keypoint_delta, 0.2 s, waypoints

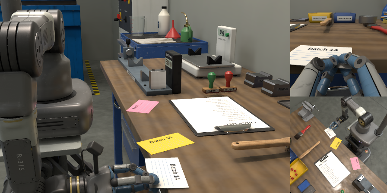R 11 353 575, 98 -1 22, 16 71 -69, 3, tips 0 -7 124, 9 0 124, 0 10 124, -10 0 124. Camera 357, 0 29 96, 100 1 0

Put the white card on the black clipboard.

R501496501501505496500499502t500502499i495500499m500495499r501500499
